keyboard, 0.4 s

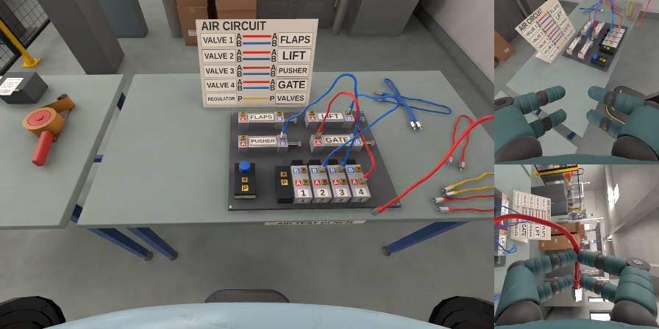R 434 105 254, -54 6 84, 4 -99 10, 0, tips 19 -7 108, 19 8 108, -19 11 107, -19 -11 108. L -381 239 260, 60 66 45, 50 13 -86, 26, tips 19 21 109, 19 -21 109, -19 -21 109, -19 21 109. Base. Head 0 57. Camera 1480, 0 84 54, 100 0 0

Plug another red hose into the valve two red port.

-
